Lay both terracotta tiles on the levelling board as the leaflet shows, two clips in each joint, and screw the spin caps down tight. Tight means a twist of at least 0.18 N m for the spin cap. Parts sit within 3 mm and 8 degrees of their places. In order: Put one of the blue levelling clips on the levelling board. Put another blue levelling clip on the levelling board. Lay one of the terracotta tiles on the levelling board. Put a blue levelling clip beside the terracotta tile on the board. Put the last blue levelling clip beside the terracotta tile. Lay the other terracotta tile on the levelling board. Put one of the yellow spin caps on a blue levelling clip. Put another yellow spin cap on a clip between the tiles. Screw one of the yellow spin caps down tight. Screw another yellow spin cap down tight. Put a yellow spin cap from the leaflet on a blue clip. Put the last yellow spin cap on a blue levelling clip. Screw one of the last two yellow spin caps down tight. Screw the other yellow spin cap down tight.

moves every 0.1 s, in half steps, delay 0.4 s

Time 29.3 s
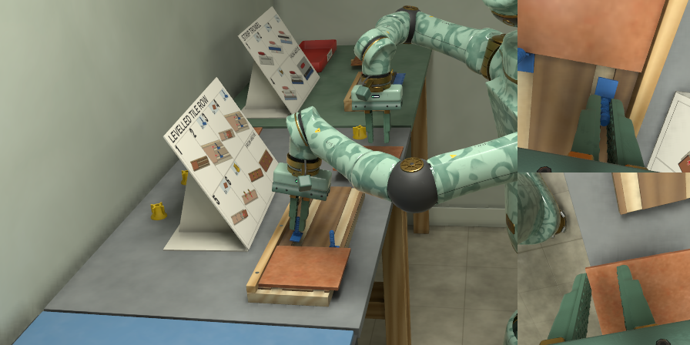C522 R551664691499600500403499524026e581614757 L498682622486599505404485525008e549637561

L501502498495500482500
L497500495496500484500
L495500488497500489500
L494500479499500496500
L494498473
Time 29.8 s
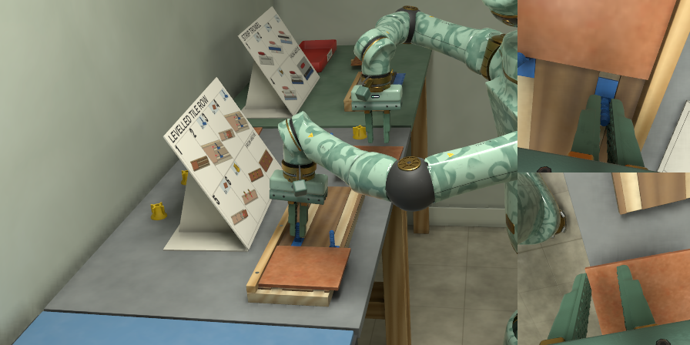C522 R551664691499600500403499525026e581614757 L498685622495600502403494525008e548637564

L494498473
L494498479498500499500
L498498487
hold
L499498496
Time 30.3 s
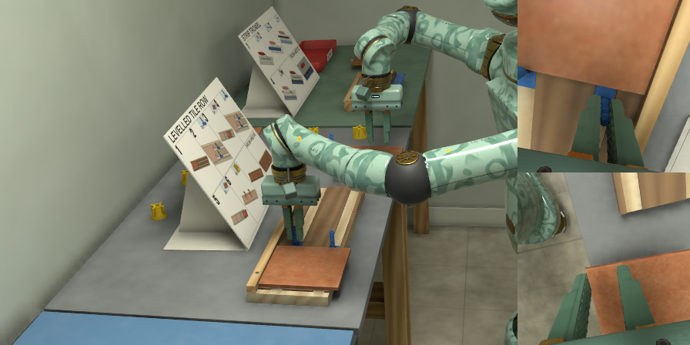C522 R551664691499600500403499524026e581614757 L496685619503600501403503525008e548636567

hold
hold
L499498496498500501518
hold
hold
hold
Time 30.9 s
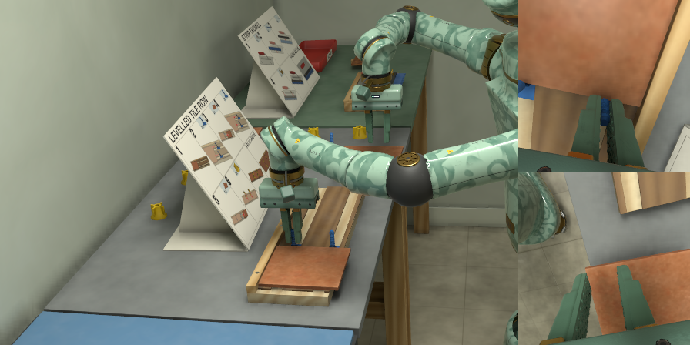C522 R551664691499600500403499525026e581614757 L496685615504600501403503525008e548636565

hold
hold
hold
L502480501
L502460501
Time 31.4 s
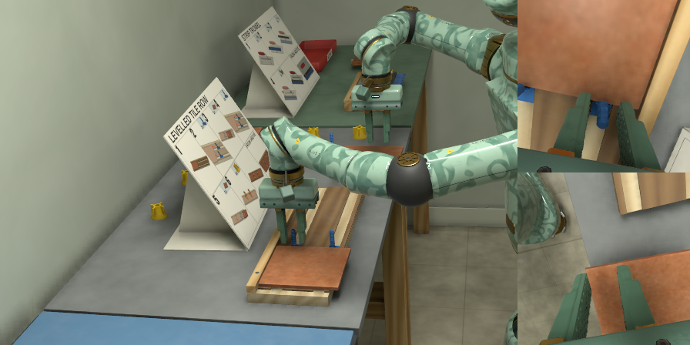C522 R551664691499600500403499524026e581614757 L495685615503600500403503525026e548636565

L502448501
L502446501
L502452501502500501500
L500462500
L501478498
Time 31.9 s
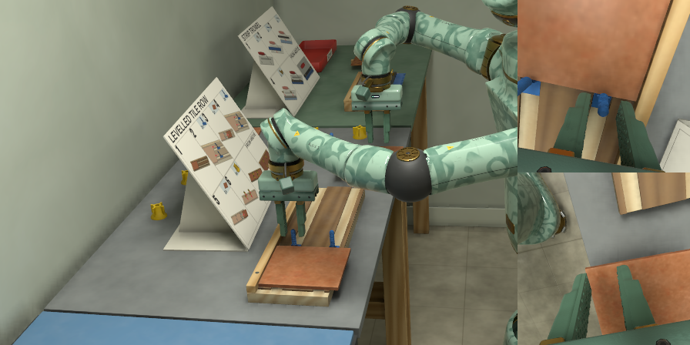C522 R551664691499600500403499524026e581614757 L495680615503600499403503525026e548633565

hold
hold
hold
B499499501
B497495502
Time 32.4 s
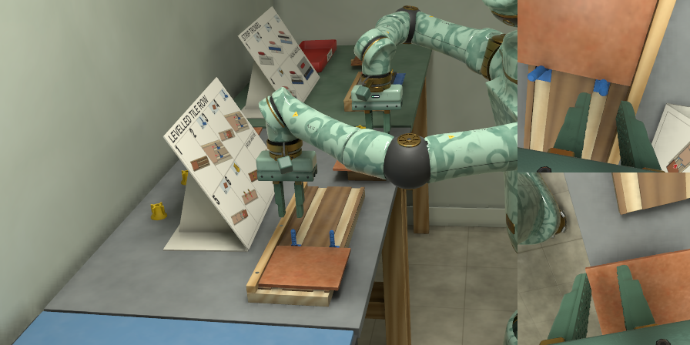C522 R551664691499600500403499524026e581614757 L495670615503600500403502525026e547627565

B494490504
B492485507
B489480509
B486474511
B483469513
B481466514
B479462516
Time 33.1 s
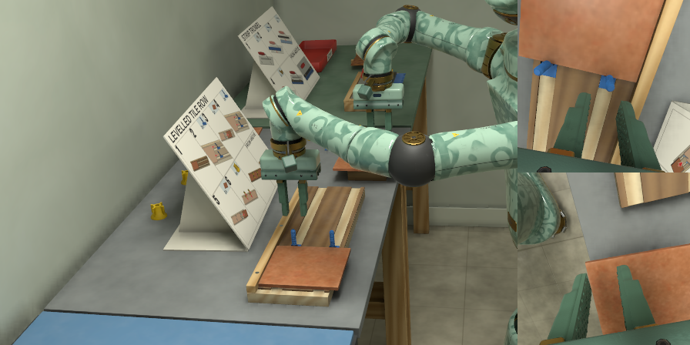C522 R552664693499600500403499524026e582614760 L497670616503600500403503524026e550627567

B477459517
B476456518
B475454519
B474452520
B474452520
